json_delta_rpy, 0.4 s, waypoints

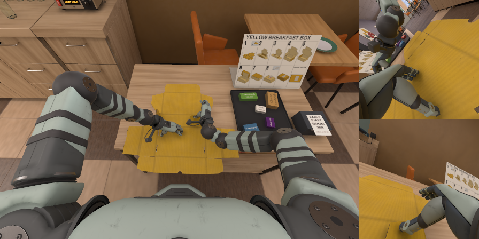R 576 -103 785, 55 31 -77, 81 -42 41, 81, tips 15 -6 103, 18 89 104, 3 90 106, -10 90 102. L 438 44 752, 0 -2 -100, -9 100 -2, 81, tips 13 10 103, 18 -89 104, 3 -92 105, -11 -90 102. Base. Head 0 60. Camera 118 1 1467, 50 0 -87, 0 -100 0

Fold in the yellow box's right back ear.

{"right": {"position": {"x": -0.3, "y": -25.6, "z": 30.1}, "rotation": {"roll": 1.4, "pitch": -0.4, "yaw": 0.5}, "thumb": {"thumb_x": -0.9, "thumb_y": 0.1, "thumb_z": 0.0}, "index": {"index_x": 0.1, "index_y": -0.2, "index_z": 0.1}, "ring": {"ring_x": -0.4, "ring_y": -0.2, "ring_z": 0.2}}, "left": {"position": {"x": -0.3, "y": 1.9, "z": -8.5}, "rotation": {"roll": 1.4, "pitch": 0.4, "yaw": 0.6}, "grip": 0.90, "thumb": {"thumb_x": 0.2, "thumb_y": -4.4, "thumb_z": 0.1}, "index": {"index_x": 0.0, "index_y": 0.3, "index_z": 0.1}, "middle": {"middle_x": -1.8, "middle_y": 4.9, "middle_z": 2.0}, "ring": {"ring_x": 0.4, "ring_y": 0.2, "ring_z": 0.1}}, "base": {"forward": -0.1, "left": 0.1, "turn_left": 0.0}}
